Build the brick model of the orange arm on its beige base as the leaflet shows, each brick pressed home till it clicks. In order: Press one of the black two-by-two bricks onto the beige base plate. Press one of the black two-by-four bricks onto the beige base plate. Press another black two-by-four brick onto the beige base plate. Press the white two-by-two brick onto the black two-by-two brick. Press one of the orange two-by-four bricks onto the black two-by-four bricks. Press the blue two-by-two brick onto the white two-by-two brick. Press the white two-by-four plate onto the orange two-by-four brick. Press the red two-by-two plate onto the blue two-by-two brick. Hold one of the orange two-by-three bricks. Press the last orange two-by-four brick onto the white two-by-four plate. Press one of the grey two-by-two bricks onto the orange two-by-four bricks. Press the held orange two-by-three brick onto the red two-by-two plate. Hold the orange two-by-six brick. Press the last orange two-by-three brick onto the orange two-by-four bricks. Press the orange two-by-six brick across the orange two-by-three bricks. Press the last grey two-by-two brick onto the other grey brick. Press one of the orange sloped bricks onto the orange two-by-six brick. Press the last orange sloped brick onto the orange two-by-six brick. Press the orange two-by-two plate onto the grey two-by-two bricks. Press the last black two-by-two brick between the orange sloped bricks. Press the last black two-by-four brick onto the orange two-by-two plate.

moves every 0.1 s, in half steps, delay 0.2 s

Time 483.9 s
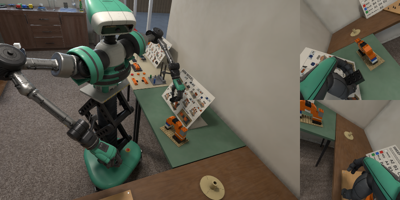C537 R475673360500600500599500486049t515515625i523579625m506579625r490540566l479539559e387576386 L566678498492599491444503583025t514473624i524432625m507433625r490457556l478458551e524603596

hold
hold
Re500498500 Le497510503
hold
hold
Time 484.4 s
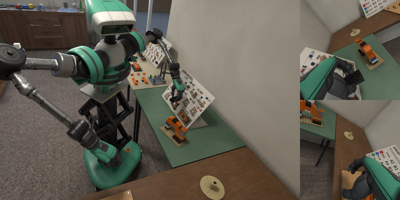C537 R475673360500600500599500486049t515515625i523579625m506579625r490540566l479539559e387576386 L566679498492599491444503583025t514473624i524432625m507433625r490457556l478458551e523605596

hold
hold
L500498498t504471489
L501498485
L502496471498498502500
